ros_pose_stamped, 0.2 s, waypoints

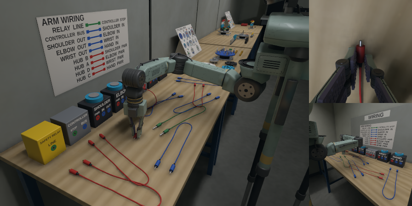R 616 327 21, 0 0 -100, 96 28 0, 12. Base. Camera 203 954 547, 41 -79 -46, -89 -46 0
pose: {position: {x: 0.6158, y: 0.3268, z: 0.0208}, orientation: {x: -0.599, y: -0.801, z: 0.001, w: 0.001}}
gripper: {position: 0.0124}
base: {forward: 0.0000, left: 0.0000, turn_left: 0.000}

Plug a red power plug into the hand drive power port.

pose: {position: {x: 0.6147, y: 0.3224, z: 0.0504}, orientation: {x: -0.604, y: -0.797, z: 0.001, w: 0.001}}
gripper: {position: 0.0000}
